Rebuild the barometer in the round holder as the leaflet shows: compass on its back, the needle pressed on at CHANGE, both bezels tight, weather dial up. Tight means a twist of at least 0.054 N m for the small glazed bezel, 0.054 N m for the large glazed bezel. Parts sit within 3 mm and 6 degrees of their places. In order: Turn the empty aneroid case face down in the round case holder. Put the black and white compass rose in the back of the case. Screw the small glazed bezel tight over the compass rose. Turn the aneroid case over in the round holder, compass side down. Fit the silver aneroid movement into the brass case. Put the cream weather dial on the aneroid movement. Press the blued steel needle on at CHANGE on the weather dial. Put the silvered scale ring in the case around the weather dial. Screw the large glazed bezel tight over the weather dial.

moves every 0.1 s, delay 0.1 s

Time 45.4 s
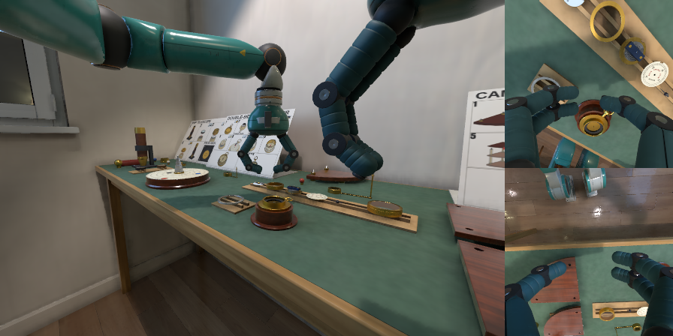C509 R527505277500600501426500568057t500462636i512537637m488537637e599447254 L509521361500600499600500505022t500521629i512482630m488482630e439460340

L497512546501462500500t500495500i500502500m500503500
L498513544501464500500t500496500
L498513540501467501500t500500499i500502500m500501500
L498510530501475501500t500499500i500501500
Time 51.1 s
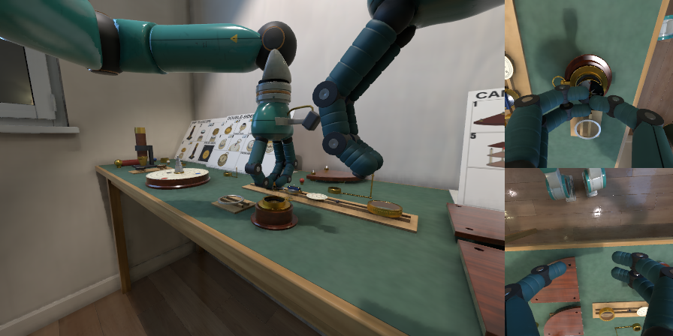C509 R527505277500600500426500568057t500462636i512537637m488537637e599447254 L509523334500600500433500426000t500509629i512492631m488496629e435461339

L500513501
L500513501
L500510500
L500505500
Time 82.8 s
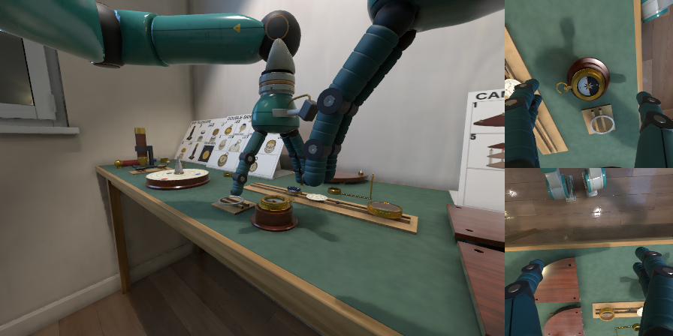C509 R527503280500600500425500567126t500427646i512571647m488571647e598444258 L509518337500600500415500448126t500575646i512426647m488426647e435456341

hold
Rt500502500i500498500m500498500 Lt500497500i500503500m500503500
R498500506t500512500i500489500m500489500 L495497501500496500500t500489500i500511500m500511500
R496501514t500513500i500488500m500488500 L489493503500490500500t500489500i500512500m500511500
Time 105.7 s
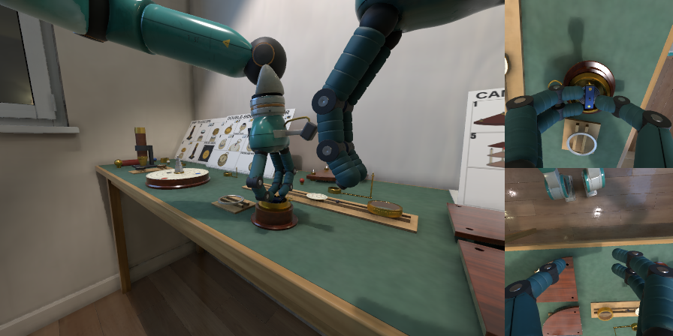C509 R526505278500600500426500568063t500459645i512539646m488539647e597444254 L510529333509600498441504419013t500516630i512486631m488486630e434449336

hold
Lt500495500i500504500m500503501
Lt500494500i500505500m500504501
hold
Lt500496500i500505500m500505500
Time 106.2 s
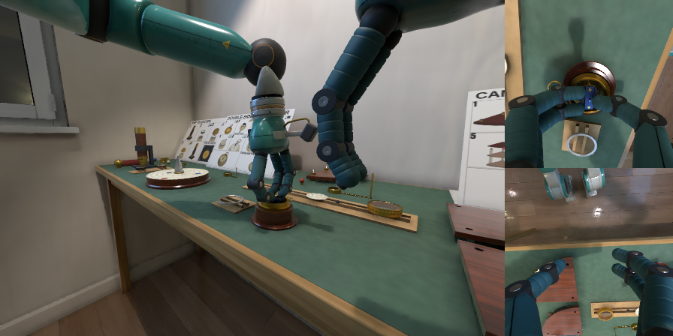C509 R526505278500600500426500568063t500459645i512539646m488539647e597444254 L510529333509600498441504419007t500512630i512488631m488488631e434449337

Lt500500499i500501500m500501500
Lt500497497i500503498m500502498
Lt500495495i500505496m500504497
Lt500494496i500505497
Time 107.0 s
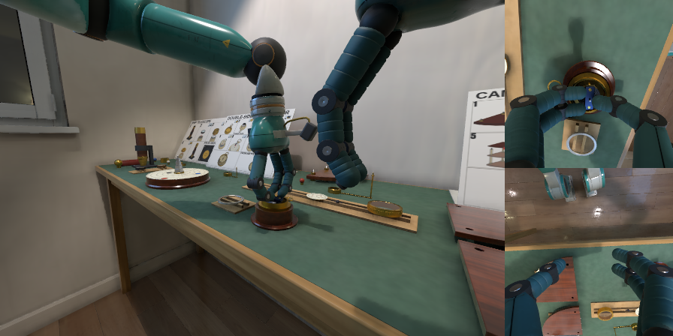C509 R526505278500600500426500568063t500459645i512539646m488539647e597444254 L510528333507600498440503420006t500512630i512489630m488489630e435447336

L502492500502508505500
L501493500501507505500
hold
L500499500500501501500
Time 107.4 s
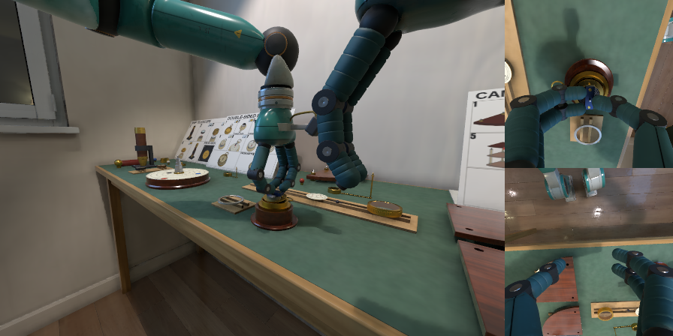C509 R526505278500600500426500568063t500459645i512539646m488539647e597444254 L510525333500600500433500426006t500512630i512489630m488489630e439446337

hold
hold
L500500501498500503500
L501501501495500505500
L501502501493500506500
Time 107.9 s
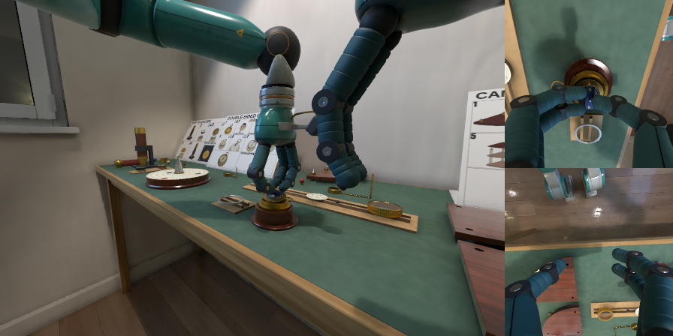C509 R526505278500600500426500568063t500460645i512539646m488539647e597444254 L510525333497600498433497426006t500512630i512489630m488489630e441446337

L501501501493500506500
L500500500
L500500499498500501500
hold
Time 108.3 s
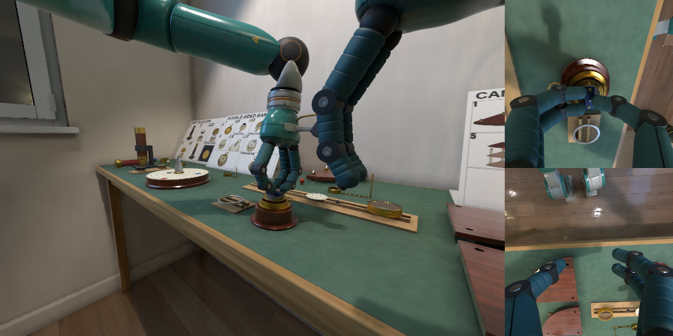C509 R526505278500600500426500568063t500460645i512539646m488539647e597444254 L510525333491599490433486427006t500512630i512489630m488489630e444447338

hold
L500502501
L500504501
L500506500
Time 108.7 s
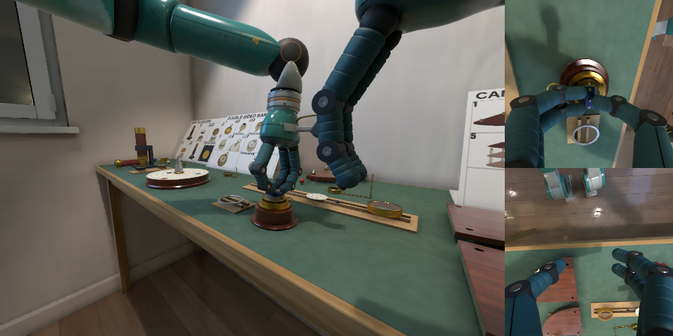C509 R526505278500600500426500568063t500460645i512539646m488539647e597444254 L510526334491599489433486427006t500512630i512489630m488489630e445448338

L500506500
L500505500
L500504500
L500503500
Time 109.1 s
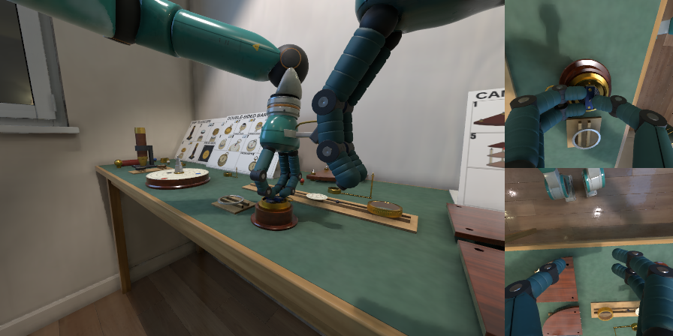C509 R526505278500600500426500568063t500459645i512539646m488539647e597444254 L511528334491599489433486427006t500512630i512489630m488489630e445449338

hold
hold
Lt500496498i500503499m500502499
Lt500499500i500501500m500501500
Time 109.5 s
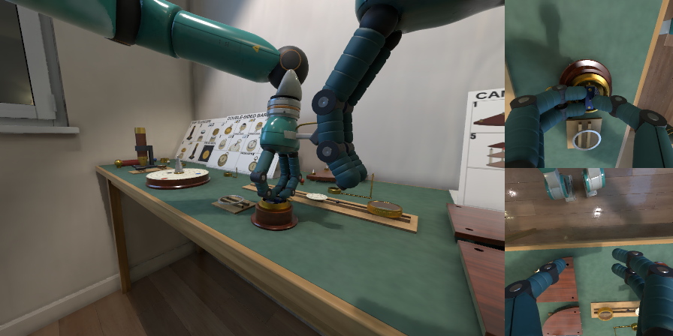C509 R526505278500600500426500568063t500460645i512539646m488539647e597444254 L511529334491599489433486427006t500512630i512489630m488489630e445449338

Lt500502500i500498500m500498500
Lt500503500i500497500m500497500
hold
hold
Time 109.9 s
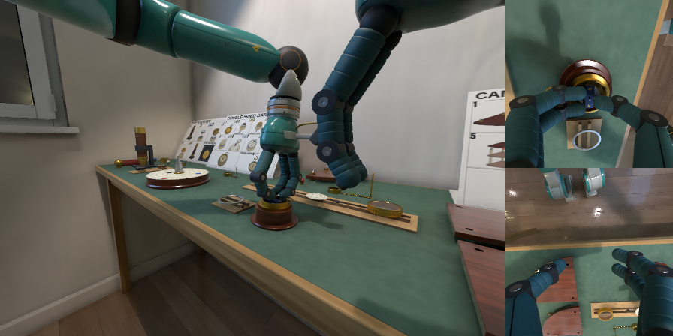C509 R526505278500600500426500568063t500460645i512539646m488539647e597444254 L511529333491599489433486427010t500515630i512488630m488488629e445449338

L500499500502500499500i500497501m500497501
L500496500504500497500
L500494500506500495500e490493497
L500494499507501494500e489491496
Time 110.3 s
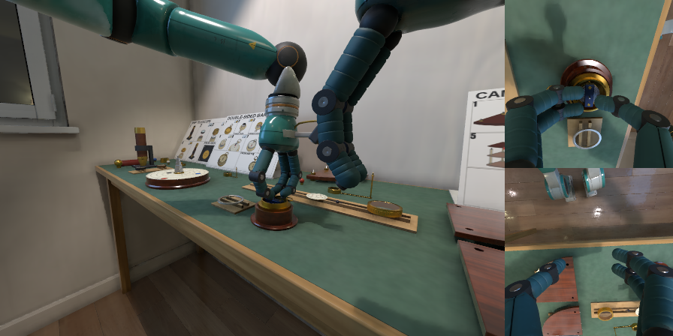C509 R526505278500600500426500568063t500459645i512539646m488539647e597444254 L511527334495600495433493426013t500516630i512486630m488486630e442448338

L500496499506501495500t500500499
hold
hold
hold
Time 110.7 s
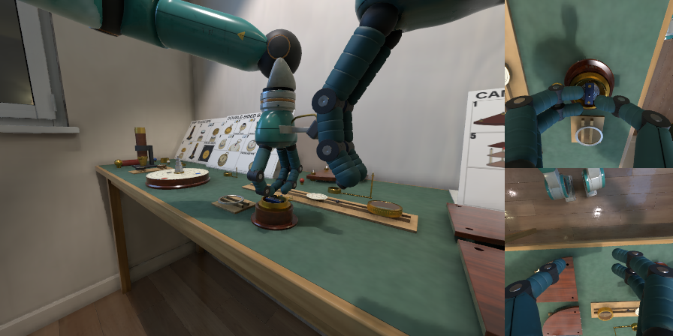C509 R526505278500600500426500568063t500460645i512539646m488539647e597444254 L511526334500600500432500427013t500515629i512486630m488486630e440446337

hold
Lt500495500i500505500m500505500
hold
Li500505500
Lt500496500i500505500m500505500
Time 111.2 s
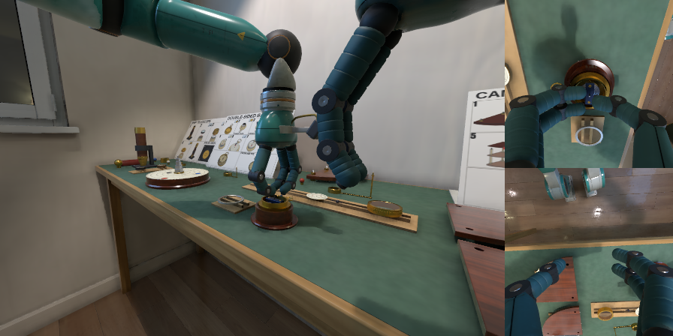C509 R526505278500600500426500568063t500459645i512539646m488539647e597444254 L511526333500600500432500427004t500511629i512490631m488490630e440446337

Li500505500m500505500
Lt500497500i500505500m500505500
L500502500t500496500
L499505500t500498498i500502499m500502499
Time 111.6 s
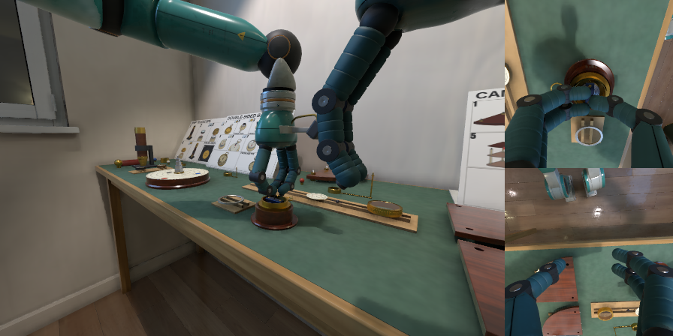C509 R526505278500600500426500568063t500460645i512539646m488539647e597444254 L511527333500600500432500427000t500507630i512495631m488495630e440446337

L499507500t500493496i500506497m500505497
L500506500t500490492i500509494m500509494
L501505500t500490493i500509494m500509495
L500505501i500508495
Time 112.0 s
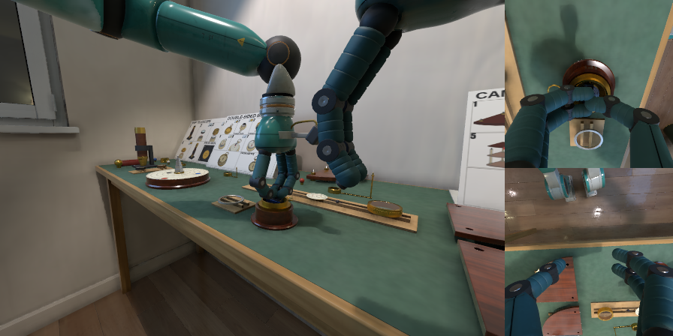C509 R526505278500600500426500568063t500460645i512539646m488539647e597444254 L510529333499600500432499427000t500503626i512498628m488498628e441447337

L500505501t500492496i500507496
hold
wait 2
L501502502
L501498502
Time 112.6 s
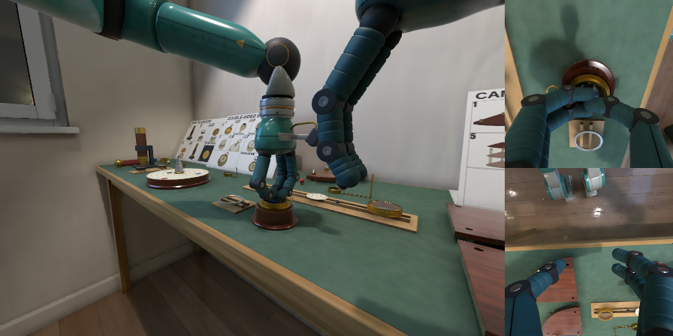C509 R526505278500600500426500568063t500460645i512539646m488539647e597444255 L510529333500600500432500427000t500503626i512499628m488499628e441447337

L501491501
L500482501
L500480500t500494496i500505497m500506497
L500484500t500494496m500505497
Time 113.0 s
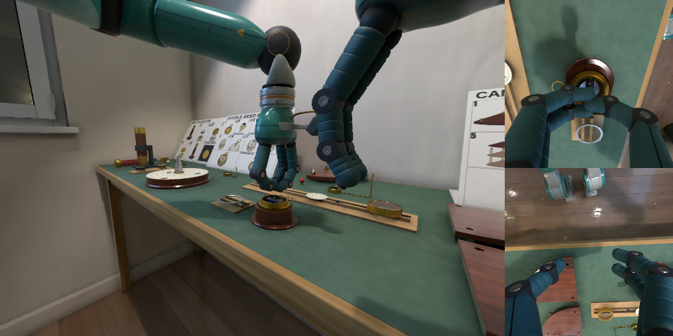C509 R526505278500600500426500568063t500460645i512539646m488539647e597444254 L511523333500600500432500427000t500503627i512498629m488498629e439445336

L500491500500500500500t500494497
hold
Li500505497m500505497
Lt500495497m500505498
Li500504498
Lm500504498
Lt500496498
Li500503498m500503498
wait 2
Lm500504498
L501500500500498500500t500497498i500503498m500503498
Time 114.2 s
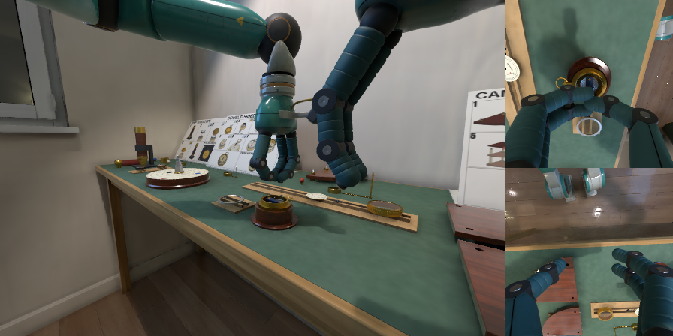C509 R526505278500600500426500568063t500460645i512539646m488539647e597444254 L511521334500600500432500427000t500503628i512498630m488498630e439444336

L502500502500493500500t500507502i500493500m500493500
L504500504500486500500t500519503i500482501m500482501
L508499507500476500500t500523502i500472501m500472501e508496500
L511499509500467500500t500524502e511495500
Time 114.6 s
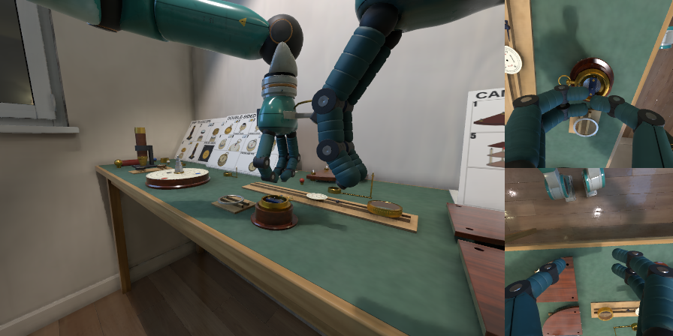C509 R526505278500600500426500568063t500460645i512539646m488539647e597444254 L512520335500600500449500414019t500519630i512483631m488483631e441444336

L512499510501462500500i500485500m500485500e512498501
L512500511501460500500e513498501
L512500512500460500500e513496500
L513500511500460500500
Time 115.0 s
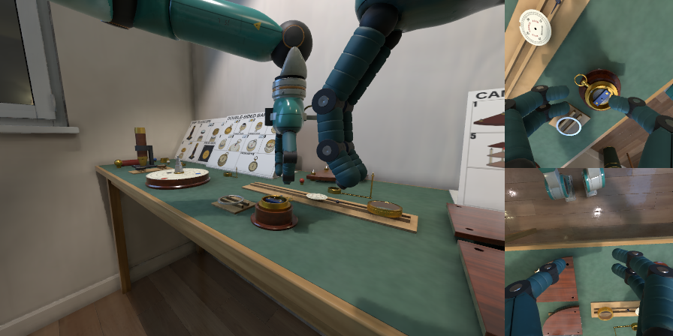C509 R526505278500600500426500568063t500460645i512539646m488539647e597444254 L518520340500600500505500400049t500534631i512468631m488468631e446443336

L513501510501460500500t500500499
L512502511501460500500
L512502511500460500500
L512503511500460500500e514497499
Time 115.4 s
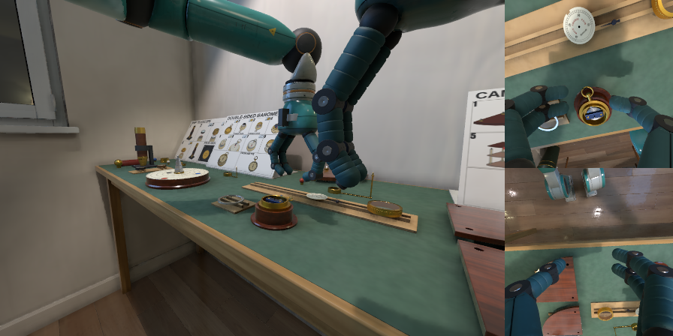C509 R526505278500600500426500568063t500459645i512539646m488539647e597444254 L523521345500600500560500420049t500534630i512468631m488468631e452443337

L512503511501460500500
L513503511501460499500
L513505511501460499500
L512506511500459500500
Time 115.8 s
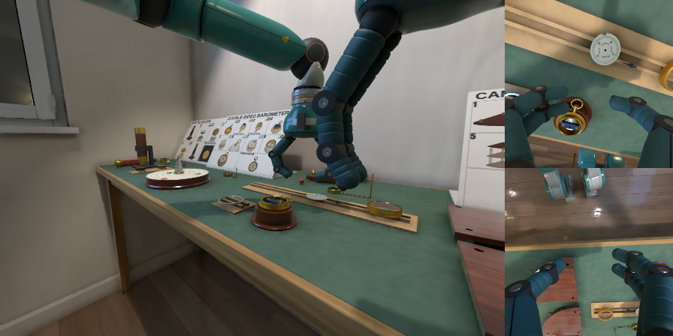C509 R526505278500600500426500568063t500460645i512539646m488539647e597444254 L529523349500600500595500468049t500534630i512468631m488468631e459443336

L512507511500459500500
L512508511501460500500e518501498
L513509511501461500500e517501497
L513508511500461500500e518502497
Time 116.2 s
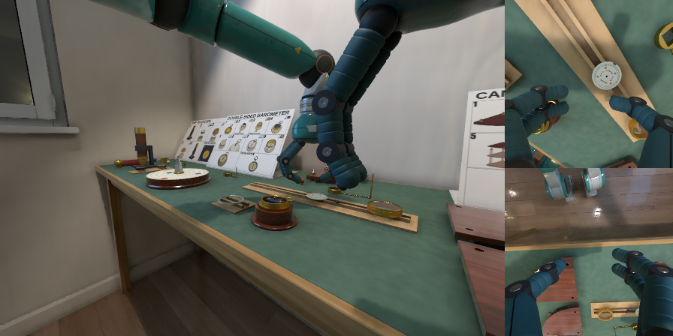C509 R526505278500600500426500568063t500460645i512539646m488539647e597444254 L534526354500600500596500527049t500534630i512468631m488468631e466444336

L512508510500461500500
L511507509501465500500
L507506507501475500500
L504503504500485499500
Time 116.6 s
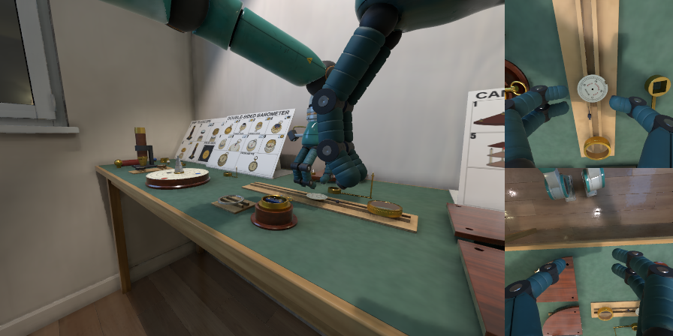C509 R526505278500600500426500568063t500460645i512539646m488539647e597444254 L538529358500600500572500569049t500534630i512468631m488468631e473446335

L502501502500493500500
hold
hold
L500505500
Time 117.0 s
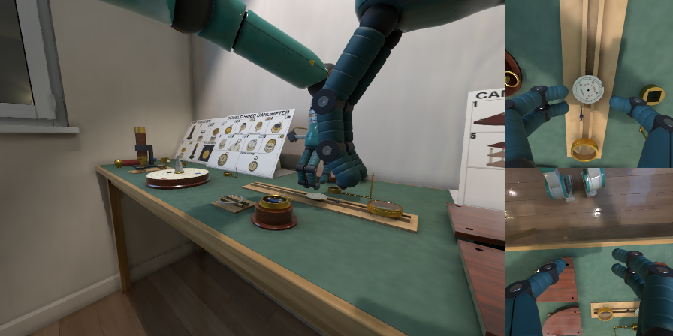C509 R526505278500600500426500568063t500459645i512539646m488539647e597444254 L539529358500600500567500574049t500534630i512468631m488468631e474446335

L500510500500501499500
L500513500
L501513500500501500500
L501512499
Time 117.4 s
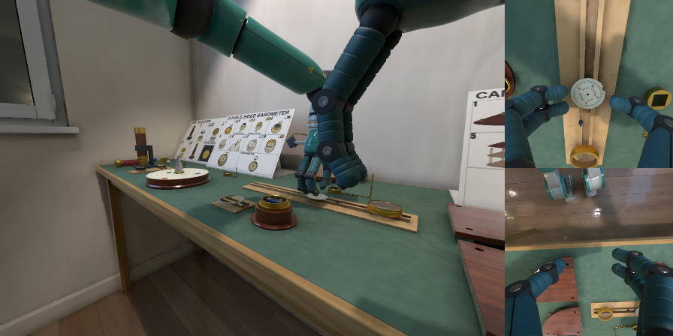C509 R526505278500600500426500568063t500460645i512539646m488539647e597444254 L539534358500600500568500573049t500534630i512468631m488468631e474449335

L500508500
hold
L500501500
hold
hold
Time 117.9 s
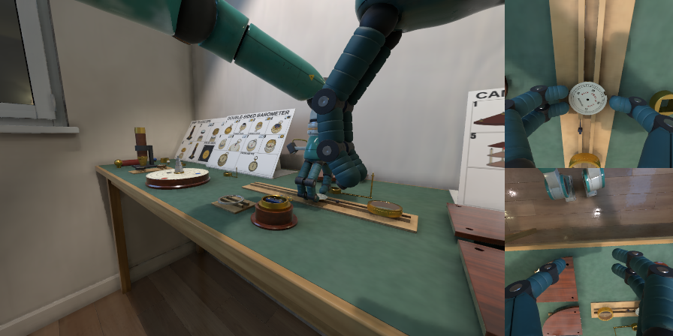C509 R526505278500600500426500568063t500460645i512539646m488539647e597444254 L539536358500600500568500573049t500534630i512468631m488468631e475450335

Lt500496499i500504500m500504500
Lt500495499i500505500m500505500
Li500505500m500505500
Lt500494500i500505500m500505500
Lt500499500i500501500m500501500
